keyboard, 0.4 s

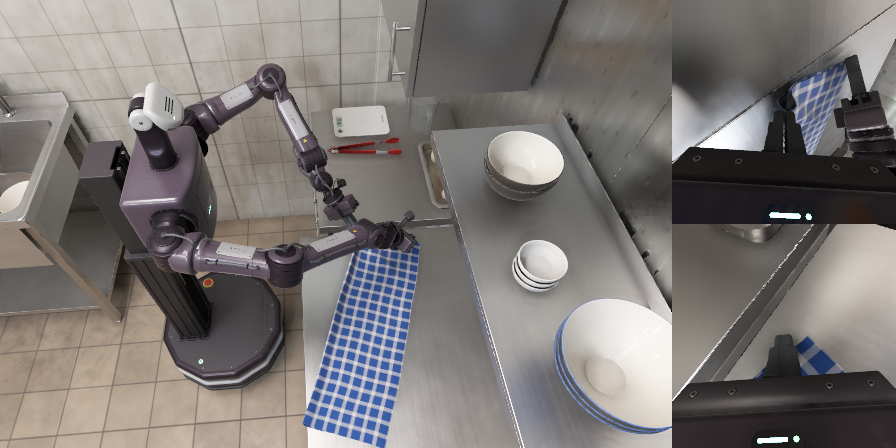R 233 1305 888, 53 72 45, 65 0 -76, 0. L 51 1283 908, 56 72 -42, 72 -67 -18, 2. Camera 2172, -1 81 59, 100 2 0

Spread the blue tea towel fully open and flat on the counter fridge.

L> a9 f1 w1 x2
